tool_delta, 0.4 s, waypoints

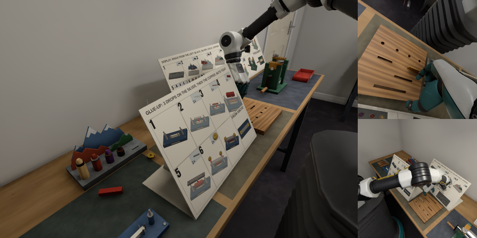R 228 366 787, -22 97 12, 52 22 -83, 38, tips 15 7 124, 15 76 125, 7 44 74, -10 40 66, -22 39 59. Base. Camera 1345, -2 52 85, 100 4 0

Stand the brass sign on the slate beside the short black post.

R496559508476498484477t500518500i500487500m500500500r500500500l500500500
